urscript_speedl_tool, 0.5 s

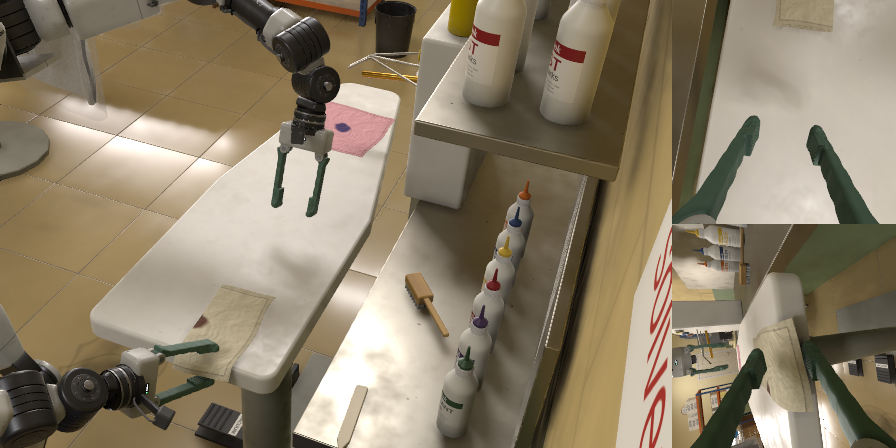R -179 989 892, 64 38 66, -13 91 -40, 46. L -42 906 1252, -14 93 -35, -93 0 37, 60. Camera 991, 3 61 80, 100 -5 0

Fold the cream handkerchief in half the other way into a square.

speedl(in_tool([0.009, -0.005, -0.019, 0.00, 0.00, 0.00]), a=5) # right
rq_move(252) # right
speedl(in_tool([0.000, 0.000, 0.000, 0.00, 0.00, 0.00]), a=5) # left
rq_move(132) # left
